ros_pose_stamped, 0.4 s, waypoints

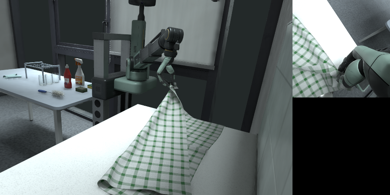R 529 -464 1067, 48 21 -85, -79 -33 -52, 0, tips 16 41 122, 21 55 125, 4 54 125, -13 50 121. Camera 869 -1353 1292, -45 84 -30, 87 49 7
pose: {position: {x: 0.5295, y: -0.4638, z: 1.0672}, orientation: {x: -0.801, y: 0.532, z: -0.150, w: 0.228}}
gripper: {position: 0.0000}
thumb: {thumb_x: 0.0165, thumb_y: 0.0414, thumb_z: 0.1224}
index: {index_x: 0.0210, index_y: 0.0549, index_z: 0.1251}
middle: {middle_x: 0.0039, middle_y: 0.0542, middle_z: 0.1247}
ring: {ring_x: -0.0125, ring_y: 0.0496, ring_z: 0.1215}

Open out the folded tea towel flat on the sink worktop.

pose: {position: {x: 0.4364, y: -0.4595, z: 1.0219}, orientation: {x: -0.733, y: 0.624, z: -0.176, w: 0.207}}
thumb: {thumb_x: 0.0172, thumb_y: 0.0520, thumb_z: 0.1184}
index: {index_x: 0.0200, index_y: 0.0449, index_z: 0.1211}
middle: {middle_x: 0.0044, middle_y: 0.0504, middle_z: 0.1228}
ring: {ring_x: -0.0125, ring_y: 0.0495, ring_z: 0.1214}
